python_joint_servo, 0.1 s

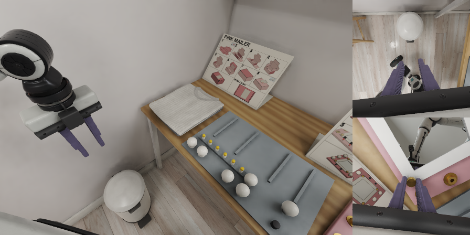R joints 39 79 -54 74 -94 73 167, 389 -598 45, 0 0 -100, -10 99 0, 23. L joints 101 77 -93 133 97 -94 -64, 319 303 224, 0 0 -100, 86 -51 0, 36. Torso joints 377. Base. Camera 148 19 587, 67 16 -73, 23 -97 0
right.servo_j([0.680, 1.377, -0.948, 1.290, -1.647, 1.280, 2.909])
right.gripper.move(0.023)
left.servo_j([1.771, 1.351, -1.625, 2.324, 1.699, -1.643, -1.123])
left.gripper.move(0.036)
torso.move(0.377)
base.move(0.000, 0.000, 0.000)

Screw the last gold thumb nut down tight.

right.servo_j([0.679, 1.376, -0.949, 1.288, -1.647, 1.278, 2.922])
right.gripper.move(0.037)
left.servo_j([1.771, 1.350, -1.625, 2.324, 1.699, -1.644, -1.123])
